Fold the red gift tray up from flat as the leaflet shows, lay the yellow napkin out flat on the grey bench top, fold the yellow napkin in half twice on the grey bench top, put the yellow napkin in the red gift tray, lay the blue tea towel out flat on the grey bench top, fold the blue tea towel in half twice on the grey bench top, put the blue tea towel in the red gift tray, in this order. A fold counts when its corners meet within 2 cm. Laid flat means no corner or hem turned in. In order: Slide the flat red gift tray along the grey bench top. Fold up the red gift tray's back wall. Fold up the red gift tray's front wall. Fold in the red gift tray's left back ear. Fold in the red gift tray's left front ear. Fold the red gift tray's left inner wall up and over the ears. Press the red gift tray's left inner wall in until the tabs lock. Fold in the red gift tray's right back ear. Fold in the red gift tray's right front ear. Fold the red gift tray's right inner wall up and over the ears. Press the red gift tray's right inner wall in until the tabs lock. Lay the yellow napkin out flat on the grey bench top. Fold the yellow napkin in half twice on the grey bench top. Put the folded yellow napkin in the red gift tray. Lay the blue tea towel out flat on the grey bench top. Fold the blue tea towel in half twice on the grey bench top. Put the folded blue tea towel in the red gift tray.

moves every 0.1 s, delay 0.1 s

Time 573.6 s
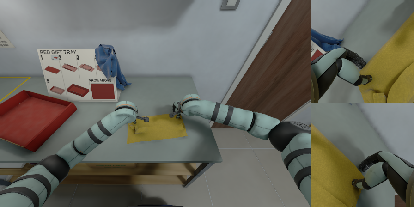C547 R532632349501600500485500599033t512517604i518562606m504562606e597577285 L477631342499600500506500400029t512481604i518440606m503439605e421605273 E500536

Rm499500499
Rt501504500i500494499m499494499 Lt500496500i500506500m500505500
R500501499i500494500m500494500 Lt500495500i500504500
Lt500495500i500504500m500505500
Rt500504500i500496500m500495500 Lt500495500i500505500m500506500
Rt500504500i500494500m500495500 L499501500t501494500m500506500
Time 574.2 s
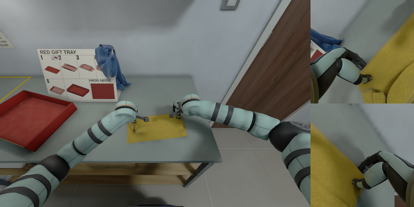C547 R532632349501600500485500599025t512519604i518556606m504557606e597577285 L477631342499600499506499400022t512479605i518444605m503444605e421605273 E500536

Ri500494500m500495500 Li500505500m500506500
Rt501505500i500495500m500495500 Lt500493500i500505500m500506500
Rt501505500i500494500m500495500 L500501500t500498499i500505500m500506499
Rt501506500i500494500m500494500 Li500505500m500506499
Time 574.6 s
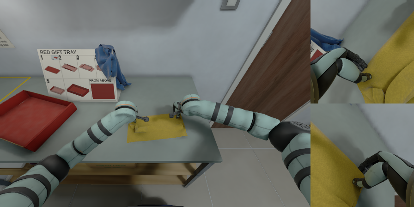C547 R532632349501600500485500599017t512521605i518550606m503550605e597577285 L477631342499600499506499400013t513476605i518450605m503451606e421605273 E500536

Rt500506500i500494500m500495500 Li500506500m500506499
Rt500506500i500493500m500494500 L500500500i500506500m500505500
R501501500t500507500i500494499m500494500 Li500506499m500505500
Rt501507499i500494498m500494499 L500501499i500507498m500505500
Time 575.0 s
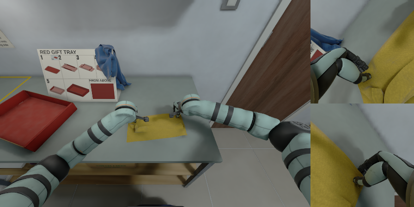C547 R532632349501600500485500599007t512525605i518544606m503544606e598577285 L477631342499600500506500400007t512476604i518456606m503457605e421605273 E500536

R500501500t500508499m500495499 Lt500497500i500503499m500501500
Rt501506499m500498499 Lt501492499i499504499m500501499
Rt501510497i499495498m500497498 Lt502487497i499507497m500502498
Rt501513496i499492497m501495497 Lt502487497i499508497m500504498
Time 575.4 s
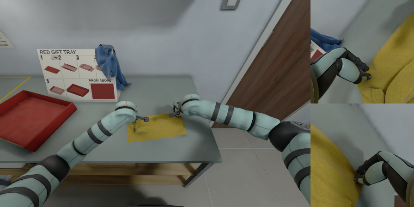C547 R532632349501600500485500599002t512527605i518541605m503542606e597577285 L477631342499600500506500400004t512475605i518459605m503459605e421605273 E500536

Rt501513496
hold
Rt501513496i498493497 Lt502488497m501504499
Li498507497
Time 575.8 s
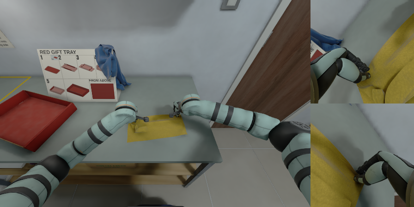C547 R532632349501600500485500599000t513528605i519539605m504541606e597577285 L477631342499600500506500400000t511474604i518461604m503460605e421605273 E500536

hold
Rm500495498 Li499507497
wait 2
R501499499t502518494i499490495m500494497 L500498499t503483494i498510495m500505497
R501495498t502519493i499489495 L500494498t503481494m500506497
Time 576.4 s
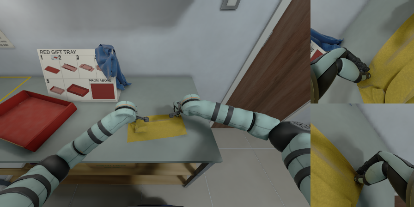C547 R532632349501600500485500599000t512528605i517539605m504541606e597577285 L477631342499600500506500400000t512473605i518462604m504461605e421605273 E500536

R500491497 L500490497
R500487495t502520493m500493496 L500487496
R500485495 L500485495
R500485496 L500486496t502480493m502506497
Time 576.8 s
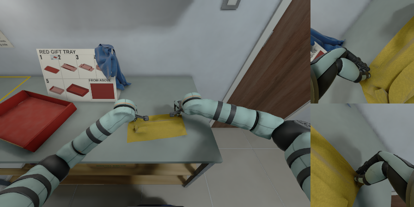C547 R532627347501600500485500599000t512528605i518539605m502540605e599574284 L477626340499600500506500400000t512473605i519462604m502462605e421605273 E500536

R500488497500500499500m502494497 L501489497
R499491498i498488495 L501491498
hold
R500497499 L500498499
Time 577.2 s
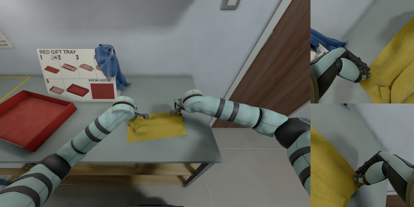C547 R532624347502600500485500599000t512528605i518538604m502540606e599573285 L478623340499600500506500400000t512473605i519462604m504461606e422604273 E500536

hold
hold
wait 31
R500495495 L500494497
R500490492500501500500 L500489494500502500500
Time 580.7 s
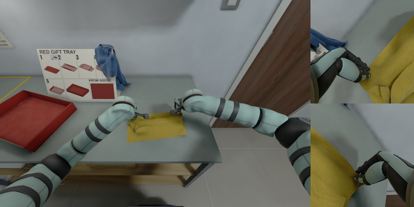C547 R532623347502600500485500599000t512528605i519539604m503540606e599573285 L478623340499600500506500400000t512473605i519462604m504461606e422604273 E500536

R500484488500502500500 L500484491500504500500
R500480485500502500500 L499481488500505500500
R499479484499502500500 L499479487500505500500
R499479484499503500500 L500479488499505500500
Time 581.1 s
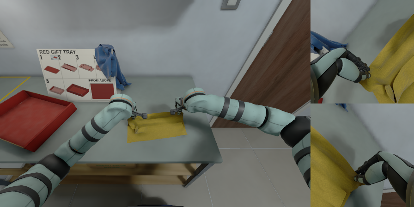C547 R532617341502600501488500599000t512528605i519539604m503540606e602569284 L478616336499600500500500400000t512473605i519462604m504461606e421604273 E500536

R500479485500503500500 L500479490499505500500
R501479486500502500500 L499478491500504500500
R500478486502501500500 L499477492503503500500e496493506
R500477487505501500500 L500477493505501500500
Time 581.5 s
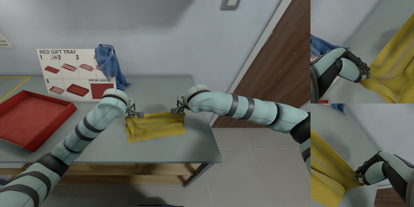C547 R532609336501600500491500600000t512528605i519539604m503540606e604565284 L477608332499600499493499400000t512473605i519462604m504461606e421603274 E500536

R500477488506500500500 L499476494506500500500
R500476489506500500500 L499475495506500500500
R500476489506500500500 L500476495506500500500
R500477489506500499500 L500477495506500500500
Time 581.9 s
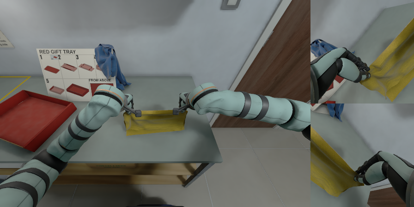C547 R532599331501600509492491599000t512528605i519539604m503540606e606560283 L477598330500600508492508401000t512473605i519462604m504461606e420600277 E500536

R499481490505500499500 L499481496505500500500
R499486493503500500500 L500486497504500500500
R500493496 L500492498
hold
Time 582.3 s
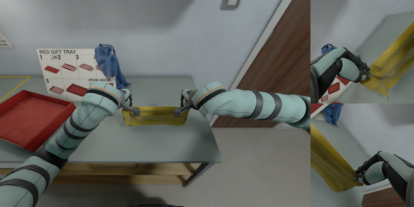C547 R532591328501599517492484598000t512528605i519539604m503540606e608556283 L477590329500599516492516402000t512473605i519462604m504461606e420598279 E500536

hold
hold
R499498499
hold
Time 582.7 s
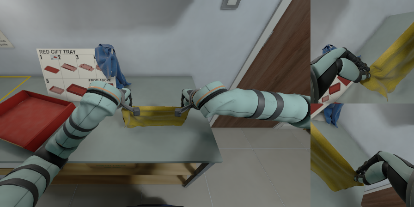C547 R532591327501599517492484598000t512528605i519539604m503540606e608556283 L477590329500599516492516402000t512473605i519462604m504461606e420598279 E500536

hold
hold
hold
hold
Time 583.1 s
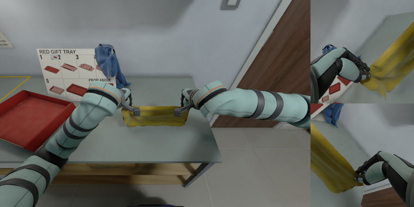C547 R532591327501599516492484598000t512528605i519539604m503540606e608556283 L477590329500599516492516402000t512473605i519462604m504461606e420598279 E500536

hold
hold
hold
hold
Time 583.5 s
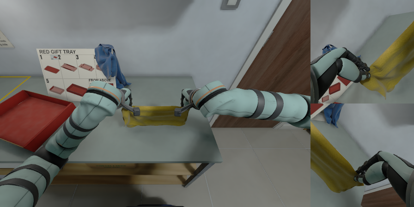C547 R532591327501599516492484598000t512528605i519539604m503540606e608556283 L477590329500599516492516402000t512473605i519462604m504461606e420598279 E500536

hold
R500499499501500500500
hold
hold
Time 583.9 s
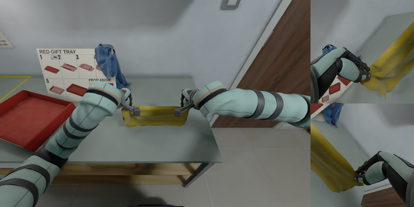C547 R532591328501599517492483598000t512528605i519539604m503540606e608556283 L477590329500599516492516402000t512473605i519462604m504461606e420598279 E500536

hold
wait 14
R500499493 L500499493
R499499487499500500500 L500500487
R499500481 L500501481499500500500
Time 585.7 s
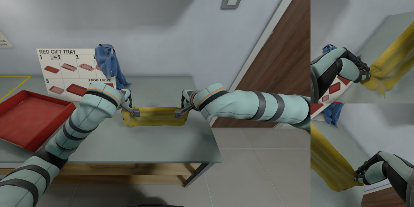C547 R532591325501599517492483598000t512528605i519539604m503540606e608556283 L477590326500599516492516402000t512473605i519462604m504461606e420599278 E500536

R499502477499500500500 L499503477e493500496
R499503475 L500504475499500500500e485493499
R499503475499500499500 L500504476498500500500e482487501
R499504477498500499500 L500507480e483487501
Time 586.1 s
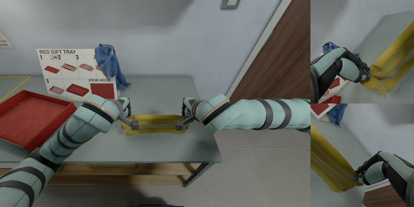C547 R532593315502599516492484598000t512528605i519539604m503540606e609556282 L477593317500599515492515401000t512473605i519462604m504461606e415597277 E500536

R499506481498500500500 L499509484498500500500e485490500
R499511490497500500500 L499511491496500500500e490494499
R499513500496500500500 L500511499495500500500
R499514509496500500500 L501512507e500505496
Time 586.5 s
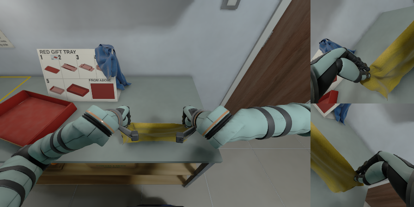C547 R531598311502599512492489599000t512528605i519539604m503540606e608558282 L477598313500599510493510401000t512473605i519462604m504461606e410594277 E500536

R499514515 L501513512498500500500
R500513518499500500500 L500513516
R500512518 L500512518
R500513518 L500512519500500500500
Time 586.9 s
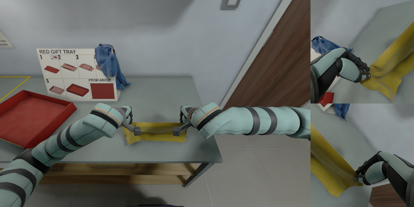C547 R531604317502600509492491599000t512528605i519539604m503540606e608562282 L477604319500600508493508401000t512473605i519462604m504461606e410596275 E500536

R500513518 L500513519e505508495
R500513518 L500513518
R500513518 L500513517
R500514518 L499513517
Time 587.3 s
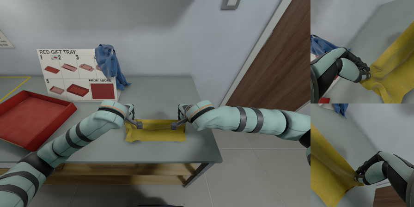C547 R531611326502600509492491599000t512528605i519539604m503540606e607566282 L477611327499600507493507401000t512473605i519462604m504461606e412599274 E500536

R500514518 L499513518
R499513518e494505503 L500513518
R499512519 L500512518
R500512519 L500512519
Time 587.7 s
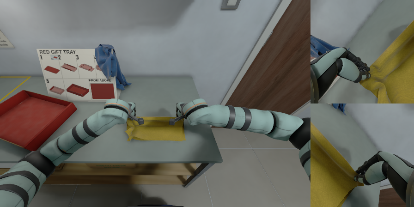C547 R531618336502600509492491599000t512528605i519539604m503540606e604570283 L477618337499600508493507401000t512473605i519462604m504461606e413599274 E500536

R500513518 L500513519
R501513518 L500513518
R501513517500500500500 L500511518
R501512518499500500500 L500511519499500500500
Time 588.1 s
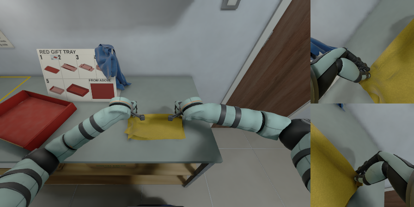C547 R531624343502600509492492599000t512528605i519539604m503540606e601573284 L477624345499600507493507401000t512473605i519462604m504461606e414598275 E500536

R500510518498500500500 L500512518498500500500
R500508515 L500509514498500499500
R499505511499500500500 L500505510
R500501505 L500502504500500500500
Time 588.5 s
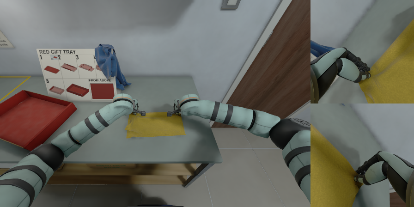C547 R532629350502600506492495600000t512528605i519539604m503540606e597575285 L477629352500600504493504400000t512473605i519462604m504461606e417597278 E500536

hold
R500498499
hold
Lt502481494
Rt501513495i498497498m501500498 Lt502487496i498502499m500500499
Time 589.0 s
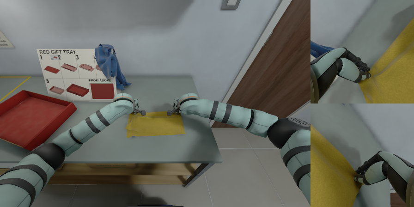C547 R532629352502600505492495600000t512528605i519539604m503540606e596575286 L477629353500600504493504400000t512473605i519462604m504461606e418597279 E500536

Rt501500498i500512502m500512500 Lt501499499i499489502m499489500
Rt500491499i500519501m500518500 Lt501508500i499479502m500478502
Rt500488500i500516500m501516500 Lt501511500i499479501m500482500
Ri499514500m501512500 Lm500487499
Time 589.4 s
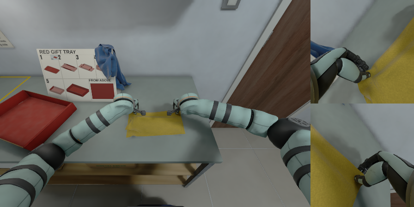C547 R532629352502600505492495600019t513523604i518554606m503555605e596575286 L477629353500600504493504400020t513477604i518446606m503444607e418597279 E500536

Rt500495501i499507500m501505500 Lt500505500
Li500498499
Ri500501500
hold
R500497499 L500498500
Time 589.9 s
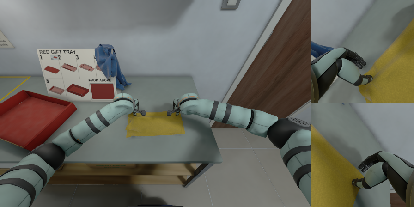C547 R532629352502600505492495600030t512518605i517561605m504560605e596575286 L477629353500600504493504400031t513482604i518439605m503439605e418597279 E500536

R501492499500499500500 L500494500500501500500
R501485499499496500500 L500488499
R501480498497492501500 L499482498498504500500
R501478496496489501500 L499478496497507500500
